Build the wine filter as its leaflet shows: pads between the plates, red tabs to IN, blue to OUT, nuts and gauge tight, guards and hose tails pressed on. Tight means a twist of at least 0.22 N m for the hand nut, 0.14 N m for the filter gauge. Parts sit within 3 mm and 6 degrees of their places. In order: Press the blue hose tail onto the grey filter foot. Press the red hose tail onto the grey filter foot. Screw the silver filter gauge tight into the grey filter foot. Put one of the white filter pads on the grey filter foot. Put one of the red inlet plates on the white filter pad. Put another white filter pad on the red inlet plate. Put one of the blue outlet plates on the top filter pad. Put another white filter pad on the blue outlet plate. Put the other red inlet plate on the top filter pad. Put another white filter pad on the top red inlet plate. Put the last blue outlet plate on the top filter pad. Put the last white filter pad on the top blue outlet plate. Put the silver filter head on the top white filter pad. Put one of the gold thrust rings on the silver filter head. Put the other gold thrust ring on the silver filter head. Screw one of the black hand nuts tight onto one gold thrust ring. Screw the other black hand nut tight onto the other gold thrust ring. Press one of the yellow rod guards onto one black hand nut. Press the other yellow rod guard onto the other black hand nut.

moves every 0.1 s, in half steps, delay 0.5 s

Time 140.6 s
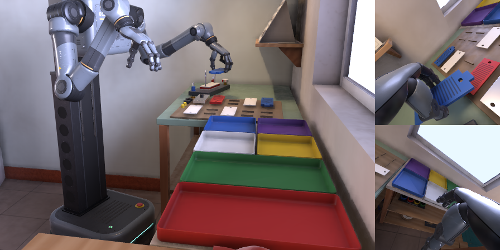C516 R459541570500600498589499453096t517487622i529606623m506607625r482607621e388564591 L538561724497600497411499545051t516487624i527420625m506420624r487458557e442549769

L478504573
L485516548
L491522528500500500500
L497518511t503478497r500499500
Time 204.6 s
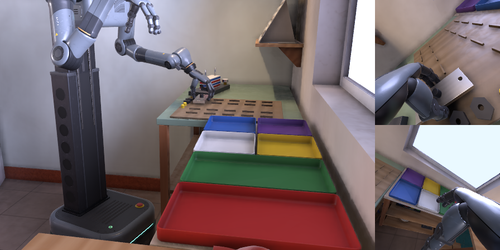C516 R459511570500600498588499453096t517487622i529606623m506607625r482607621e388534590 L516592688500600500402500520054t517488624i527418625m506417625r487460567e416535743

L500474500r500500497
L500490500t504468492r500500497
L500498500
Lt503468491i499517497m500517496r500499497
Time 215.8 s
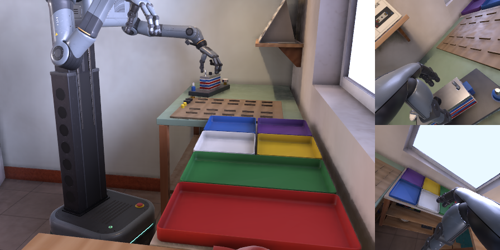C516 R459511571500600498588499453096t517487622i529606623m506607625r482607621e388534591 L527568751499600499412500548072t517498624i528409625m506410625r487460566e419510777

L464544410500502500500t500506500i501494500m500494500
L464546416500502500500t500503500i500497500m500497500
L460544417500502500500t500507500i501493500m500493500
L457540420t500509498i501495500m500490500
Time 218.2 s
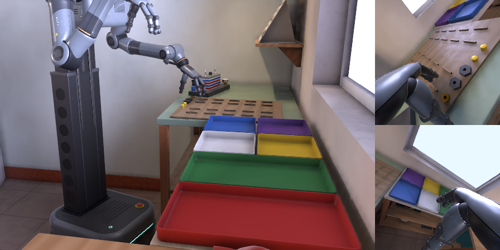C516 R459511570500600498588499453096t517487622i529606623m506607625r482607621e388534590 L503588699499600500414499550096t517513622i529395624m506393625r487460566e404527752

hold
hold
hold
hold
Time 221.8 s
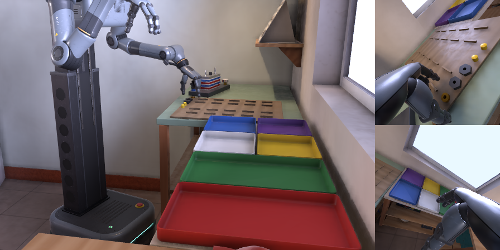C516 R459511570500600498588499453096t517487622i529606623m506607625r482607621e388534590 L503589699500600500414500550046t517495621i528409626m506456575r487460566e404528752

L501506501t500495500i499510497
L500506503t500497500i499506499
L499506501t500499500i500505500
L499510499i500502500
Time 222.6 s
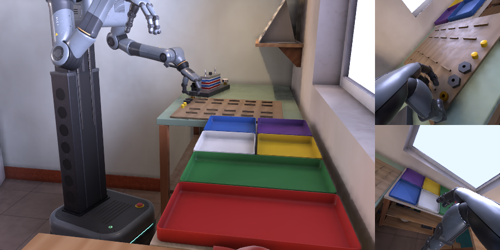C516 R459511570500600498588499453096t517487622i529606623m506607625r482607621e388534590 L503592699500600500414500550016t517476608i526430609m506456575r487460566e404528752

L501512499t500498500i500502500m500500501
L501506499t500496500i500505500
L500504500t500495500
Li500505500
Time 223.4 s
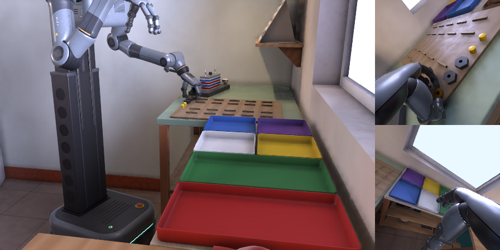C516 R459511570500600498588499453096t517487622i529606623m506607625r482607621e388534590 L503598699500600500414500550010t517473607i525437609m506456575r487460567e405529750

Lt501496499i500504499m500500497r500500497
Lm500500497r500500497
Li500504499m500500497r500500497
L500494500t500496499m500500497r500500497
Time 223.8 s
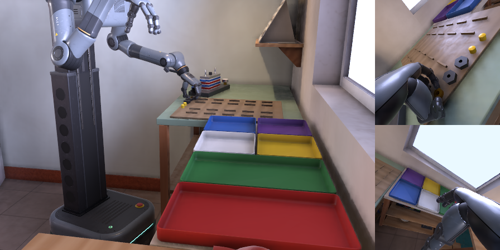C516 R459511570500600498588499453096t517487622i529606623m506607625r482607621e388534590 L503598699500600500414500550009t517473608i525439609m506456574r487460567e405529750

L500488500m500500497r500500497
L500482500
L500480500m500500497r500499498
L500478500
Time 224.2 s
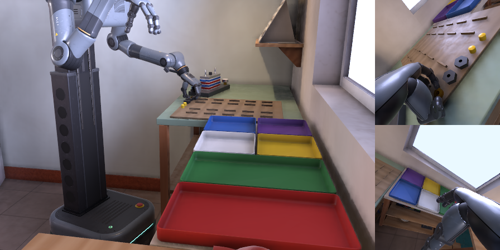C516 R459511570500600498588499453096t517487622i529606623m506607625r482607621e388534590 L503598699500600500414500550007t518472607i525440609m506456570r487459562e405529750

L500478500
L500484500
hold
hold
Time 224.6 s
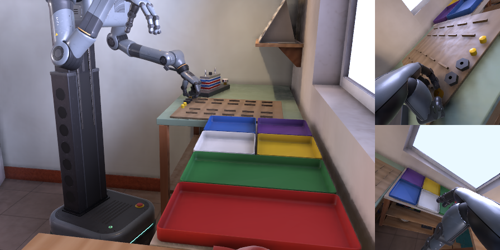C516 R459511570500600498588499453096t517487622i529606623m506607625r482607621e388534590 L503594699500600500414500550007t517471608i525440609m506456567r487459559e404528751

hold
L505482511
L514464526
L524452549
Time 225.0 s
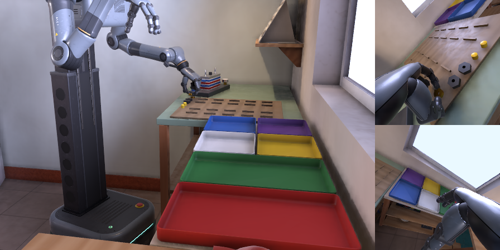C516 R459511570500600498588499453096t517487622i529606623m506607625r482607621e388534590 L503591699500600500414500550007t517471608i525440609m506456565r487458559e404528752

L532446566
L538444577
L539446582
L535448583
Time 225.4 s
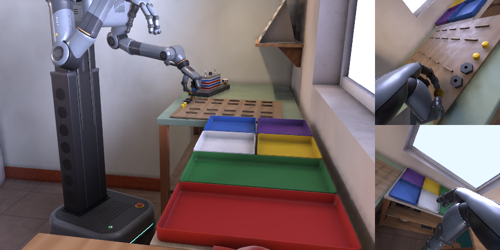C516 R459511570500600498588499453096t517487622i529606623m506607625r482607621e388534590 L505586702500600500414500550007t517471608i525440609m506456565r487458559e405527754

L532448583
L531454581501500501500e517464539
L532460580
L528468570
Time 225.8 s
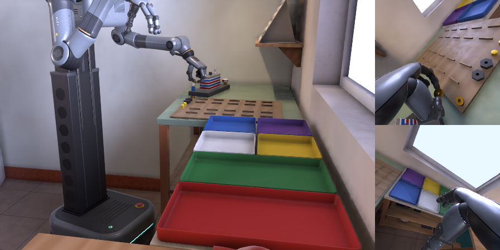C516 R459511571500600498589499453096t517487622i529606623m506607625r482607621e388534590 L512576717500600500414500550007t517471608i525440609m506456565r487458559e410520766

L525478559
L517492541
L512502527
L505508514
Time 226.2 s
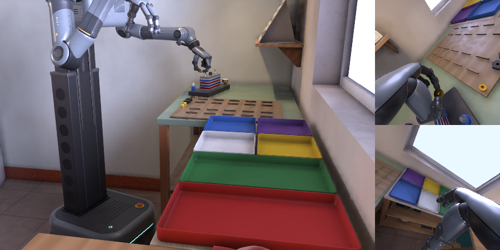C516 R459511570500600498589499453096t517487622i529606623m506607625r482607621e388534590 L519566735499600500414499550007t517471608i525440609m506456565r487458559e414512775

L503510506
L500508500
hold
hold
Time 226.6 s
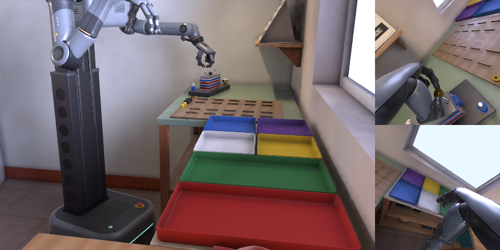C516 R459511571500600498589499453096t517487622i529606623m506607625r482607621e388534590 L523564744499600500414499551007t517471608i525440609m506456565r487458559e416508778

hold
L497504500
L497506500
L500508500
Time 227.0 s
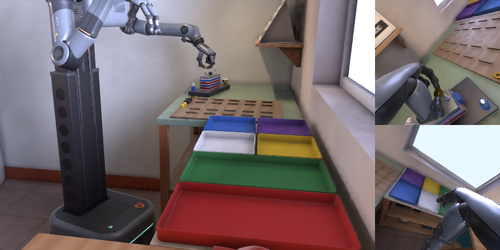C516 R459511570500600498588499453096t517487622i529606623m506607625r482607621e388534590 L523565745499600500414499550007t517471608i525440609m506456565r487458559e417509778

L500510500
L500512500
L500512500
L500508500
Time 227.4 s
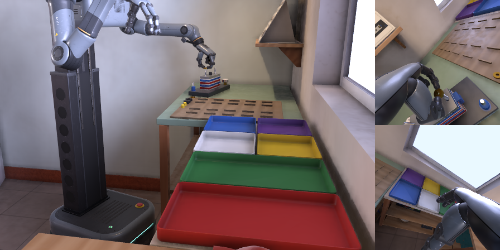C516 R459511570500600498588499453096t517487622i529606623m506607625r482607621e388534590 L523566745499600500414499550007t517471608i525440609m506456565r487458559e416509778

hold
hold
hold
L501512499
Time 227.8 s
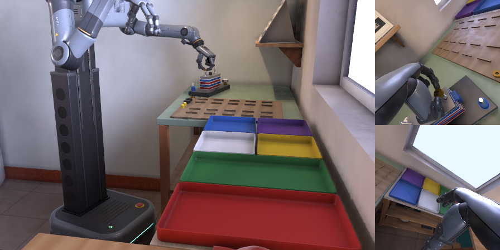C516 R459511570500600498588499453096t517487622i529606623m506607625r482607621e388534590 L523568745499600500414499550007t517471608i525440609m506456565r487458559e416510777

L501524499
L500524500501500499500
L500518500t501497499
L500514500t500499500i500501500
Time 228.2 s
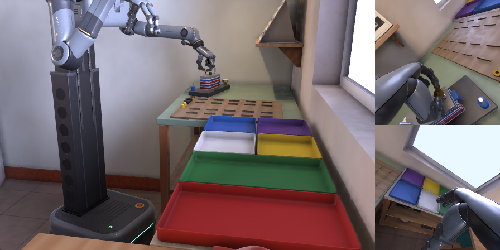C516 R459511570500600498588499453096t517487622i529606623m506607625r482607621e388534590 L523569745499600500414499550007t517471608i525440609m506456565r487458559e416510777

L499512501t500501500i500499500
Lt500502500
Lt500502500i500498500
Lt500503500i500497500
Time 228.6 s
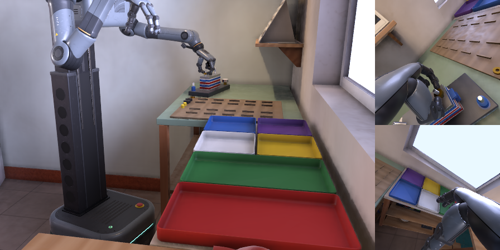C516 R459511570500600498589499453096t517487622i529606623m506607625r482607621e388534590 L523573745500600501414499550007t517471608i525440609m506456565r487458559e417511776

Lt500505500i501493500m500500501r500500501
Lt501507500i501491500m500500505r500501504
Lt501504500m500500506r500501505
Lm500500506r500501505
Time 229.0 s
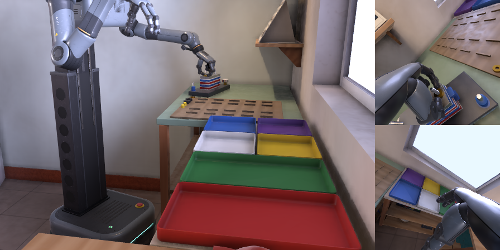C516 R459511570500600498588499453096t517487622i529606623m506607625r482607621e388534590 L523575745500600501414499550010t517473608i525438609m506456565r487458559e417512776

Lm500500504r500500504
L500496500m500500503
L500482500
L499464499501498501500r500500501
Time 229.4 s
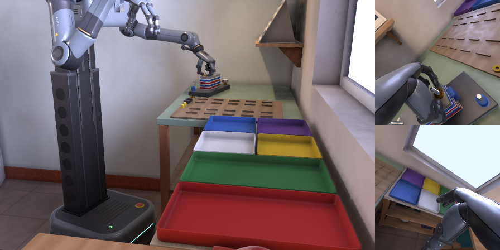C516 R459511570500600498588499453096t517487622i529606623m506607625r482607621e388534590 L523575745500600501414499550021t517480608i526429609m506456570r487459562e417512776

L499454493500492503500
L499454484499484501500
L496470473500476503500
L494488464500468503500
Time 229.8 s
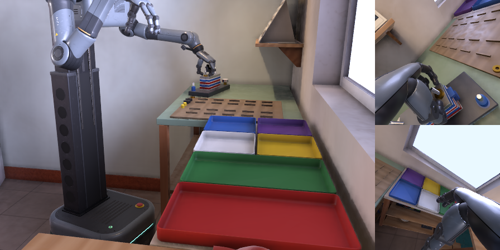C516 R459511570500600498588499453096t517487622i529606623m506607625r482607621e388534590 L523573745500600501414499550021t517480608i526428609m506456574r487459566e417511776

L495504460500466503500
L495518460500464503500
L495526460501464501500
L492532460503464503500t500497500i500503500
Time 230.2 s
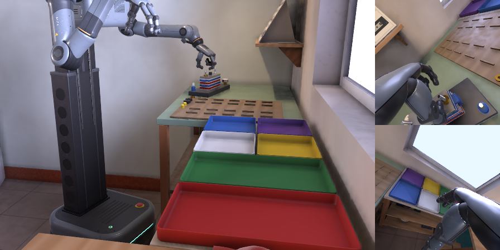C516 R459511571500600498588499453096t517487622i529606623m506607625r482607621e388534590 L523565742498600501409498540021t517480608i526428609m506456574r487460567e415512775

L490540457503462503500t500498500i500502499
L487546454501462501500t500496499i500504498m500500498r500500497
L484550454501464501500t500499500i500501500m500500501r500501500
L480550456501464499500t500499500i500502500m500501500r500501500
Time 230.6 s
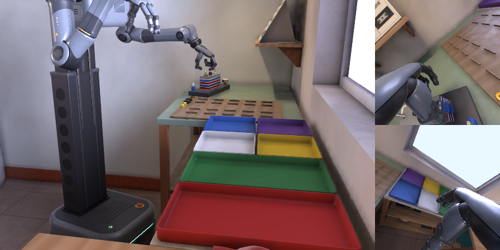C516 R459511570500600498588499453096t517487622i529606623m506607625r482607621e388534590 L522568734496600500401496515021t517480608i526428609m506456574r487460567e413522765

L474546458503464497500i500500501m500500501r500500502e480518444
L470536462503464497500i500501500r500499500e484508468
L467526468503464497500t500499500r500499501e486502480
L464520471500464497500e486502483
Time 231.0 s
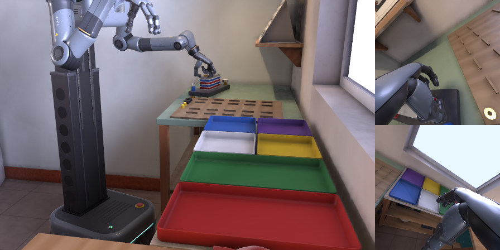C516 R459511570500600498588499453096t517487622i529606623m506607625r482607621e388534590 L520577725494600499401494487016t517476607i526432608m506456574r487460565e411531750

L465516475500464497500e488500487
L465516478502466496500e493502490
L472516480502474496500e501500501
L481518485500482497500e508500509
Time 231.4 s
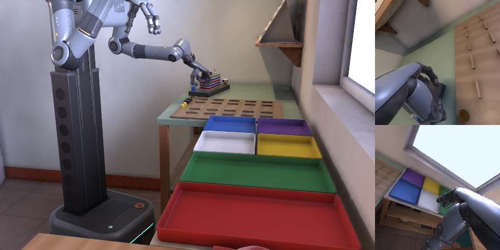C516 R459511570500600498588499453096t517487622i529606623m506607625r482607621e388534590 L514585717496600500408497460015t518476608i526432609m506456575r487460566e408534741

L490512493500490500500e508500509
hold
hold
hold
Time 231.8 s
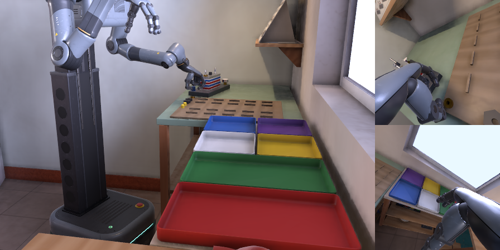C516 R459511570500600498588499453096t517487622i529606623m506607625r482607621e388534590 L507589712500600500420500439015t518475608i526432609m506456575r487459567e406534740

L499510501e503498509
L497522503e507496516
L497526503e511498517
L500524503e512498516
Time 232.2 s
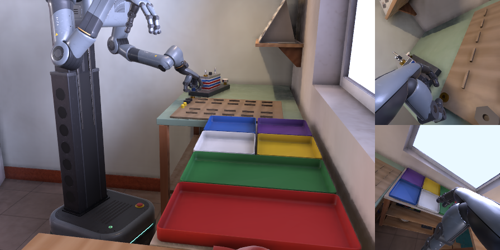C516 R459511570500600498588499453096t517487622i529606623m506607625r482607621e388534590 L505590711500600500423500436015t518475608i526432609m506456575r487459567e407534741

L501520501e510500510
L501516499t500498500i500503500
L500512500t500495500i500505500
hold
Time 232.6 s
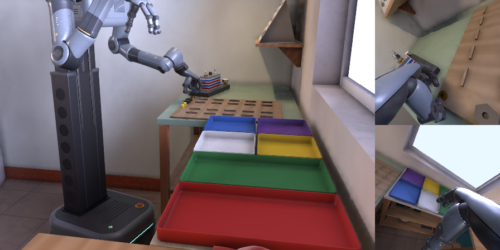C516 R459511570500600498589499453096t517487622i529606623m506607625r482607621e388534591 L505594711500600500423500436015t518475608i526432609m506456575r487459567e409533743

Li500505500
Lt500502500i500501500
Lt500500499i500502499m500500499r500500498
Lt500498498i500502498m500500497r500500497
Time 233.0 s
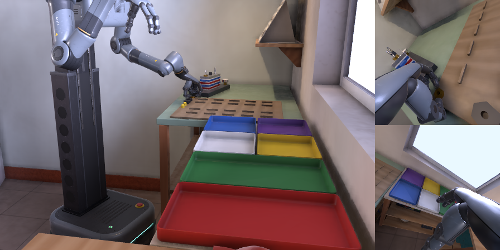C516 R459511570500600498588499453096t517487622i529606623m506607625r482607621e388534590 L505598711500600500423500436011t518473608i526435609m506456575r487459567e410533744

Lt501496499i500504499r500500497
Lm500500497r500500497
Lt500497500m500500497r500500497
Lt500496499i500504498m500500497r500500497
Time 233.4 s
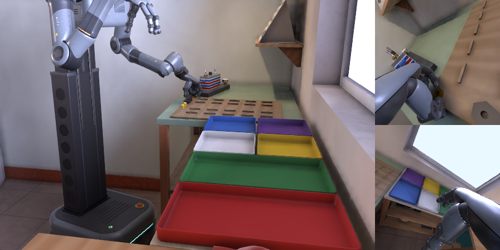C516 R459511570500600498588499453096t517487622i529606623m506607625r482607621e388534590 L505598711500600500423500436010t517473608i525438609m506456574r487459567e410533744

L501494499m500500497r500500497
L501488499m500500497r500500497
L500482500
L500480500m500499498r500499498
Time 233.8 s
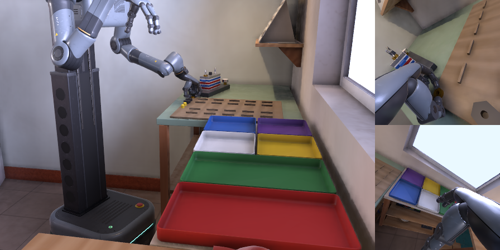C516 R459511570500600498588499453096t517487622i529606623m506607625r482607621e388534590 L505598711500600500423500436008t518472607i525439609m506456570r487459562e410533744

L500476500
L500476500
L500486500
hold
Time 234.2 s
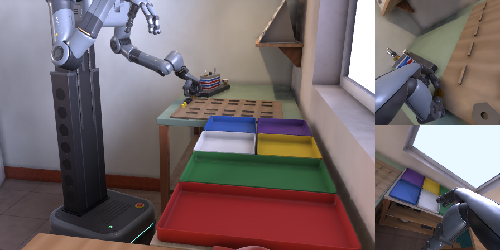C516 R459511570500600498588499453096t517487622i529606623m506607625r482607621e388534590 L505595711500600500423500436007t517471607i525439609m506456567r487459559e410533744

hold
L514484509
L532468519
L553460527
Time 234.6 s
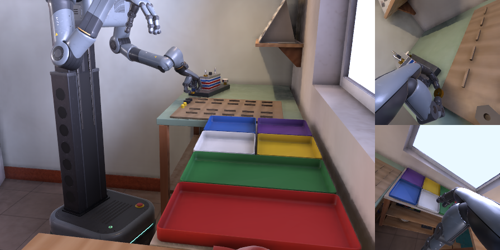C516 R459511570500600498588499453096t517487622i529606623m506607625r482607621e388534590 L505591711500600500423500436008t517471607i525439609m506455566r487458558e409533744

L571458531e554508510
L584456539
L585454546500502500500
L575450558
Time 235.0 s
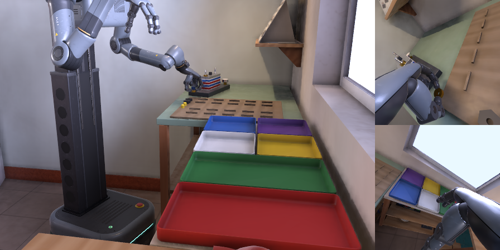C516 R459511570500600498588499453096t517487622i529606623m506607625r482607621e388534590 L510587714500600500423500436008t517471607i525439609m506455566r487458558e411533745

L563448569
L545448585e527484535
L526452594e510478543
L516458601e498478541
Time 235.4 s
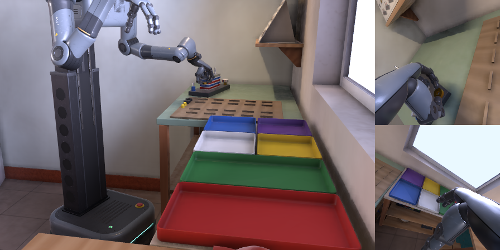C516 R460511570500600498588499453096t517487622i529606623m506607625r482607621e388534591 L525579721500600499423499436008t517471607i525439609m506455566r487458558e423535746

L512468602e495478538
L507478603e491478537
L506484602e491478534
L503492591500498500500e492482527
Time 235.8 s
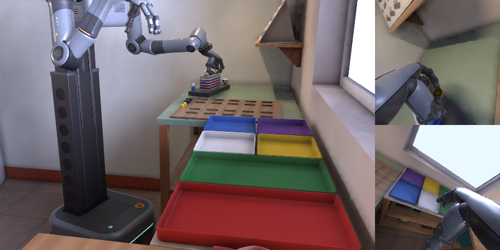C516 R459511570500600498588499453096t517487622i529606623m506607625r482607621e388534591 L536568739500600499423499437008t517471607i525439609m506455566r487458558e430532753

L501498574e494484520
L499506554
L499510534
L500512517
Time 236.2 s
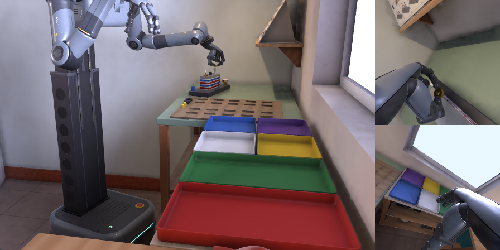C516 R459511570500600498589499453096t517487622i529606623m506607625r482607621e388534590 L538562764500600499423499437008t517471607i525439609m506455566r487458558e428527761

L500512506
hold
L499504499
hold
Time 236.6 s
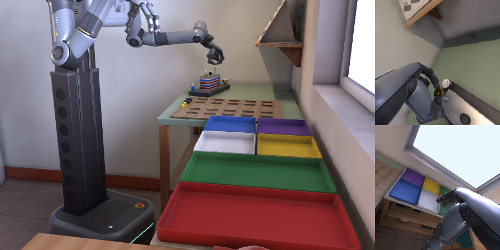C516 R459511571500600498589499453096t517487622i529606623m506607625r482607621e388534591 L538563774500600499423499436008t517471607i525439609m506455566r487458558e427525764

hold
hold
L501504499
L500506497499500501500
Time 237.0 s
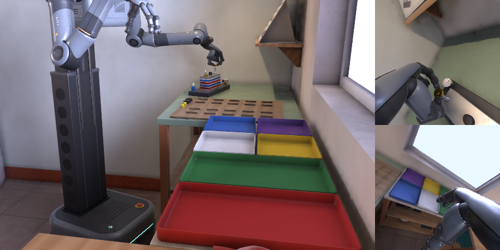C516 R459511570500600498588499453096t517487622i529606623m506607625r482607621e388534591 L538565774500600499423499436008t517471607i525439609m506455566r487458558e427525764

L499506499
L500504500
L500504500
L499504499
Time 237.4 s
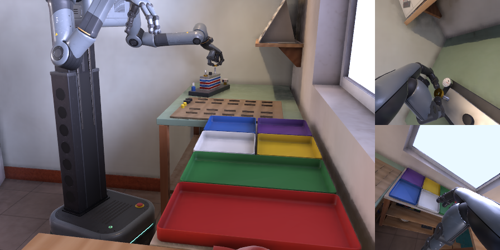C516 R459511570500600498588499453096t517487622i529606623m506607625r482607621e388534591 L538566774500600499423499436008t517471607i525439609m506455566r487458558e427525763

L499510499
L500512500
L500508500
hold
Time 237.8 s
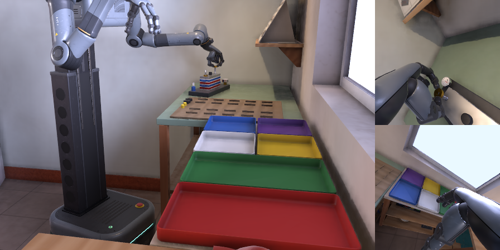C516 R459511570500600498588499453096t517487622i529606623m506607625r482607621e388534591 L538567774499600498423498436008t517471607i525439609m506455566r487458558e427525763

hold
hold
L500512500500500503500
L501524501
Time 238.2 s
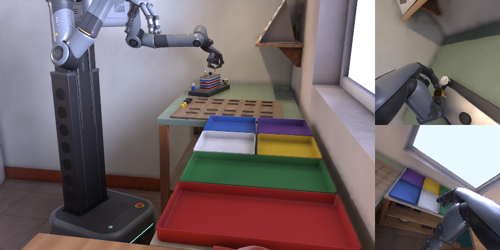C516 R459511570500600498588499453096t517487622i529606623m506607625r482607621e388534591 L538569774499600498423498436008t517471607i525439609m506455566r487458558e427526763

L501524501
L500520500501500501500t501497499i500503499
L500514500t500499500i500501500
L499510501t500501500i500499500
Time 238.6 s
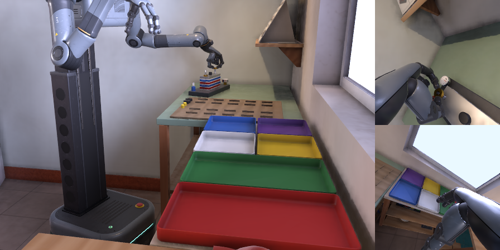C516 R459511570500600498589499453096t517487622i529606623m506607625r482607621e388534591 L537570774498600498423498436008t517471607i525439609m506455566r487458558e427526763

L499506501t500502500i500499500
Lt500502500i500498500
Lt500503500i500497500
Lt500506501i501493500m500500501r500500501
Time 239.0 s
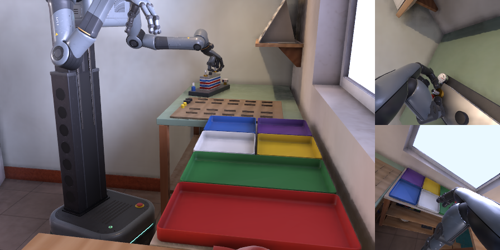C516 R459511570500600498588499453096t517487622i529606623m506607625r482607621e388534591 L538574774497600499423497436008t517471607i525439609m506455566r487458558e428527762

Lt500506500i501492500m500501505r500501505
Lm500500506r500502506
Lm500500506r500501506
L500496500i500499500m500500504r500500504
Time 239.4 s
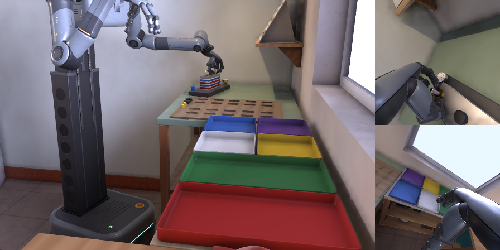C516 R459511570500600498588499453096t517487622i529606623m506607625r482607621e388534591 L538575774497600499423497436012t517474607i525436609m506455566r487458558e428527761

L499482499
L499464496m500500502
L498452486500502500500r500500501
L498448472499506501500e501492513
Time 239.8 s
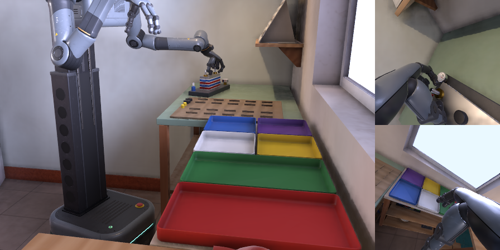C516 R459511570500600498588499453096t517487622i529606623m506607625r482607621e388534591 L538575774497600499423497436021t517480607i526429609m506456572r487460564e428527761

L497456448499510501500e503496509
L498472425499512501500e504502496
L497494407499516501500e503508486
L494512398499518501500e502512482
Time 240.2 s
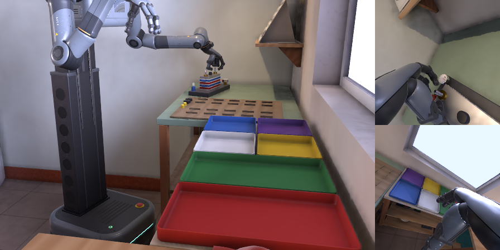C516 R459511570500600498588499453096t517487622i529606623m506607625r482607621e388534591 L537569773497600499423497436021t517480607i526428609m506456575r487460566e427526762

L490526399499518501500e500516480
L490532402500518500500e500514480
L488536404500516500500e502514479
L487536402499518501500t500503500i500497500
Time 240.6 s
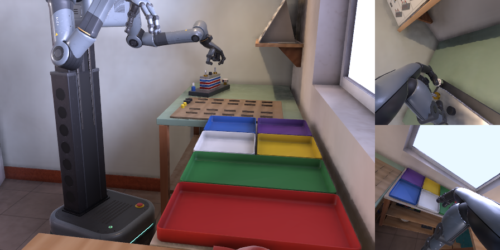C516 R459511570500600498588499453096t517487622i529606623m506607625r482607621e388534591 L537562758497600498417496444021t517480607i526428609m506456575r487460567e428526762

L484540402497518500500t500504500i500495500
L481542405497518500500t500502500i500497500
L475542407499518499500t500506503i500494503
L471540409499520499500t500503501i500498500
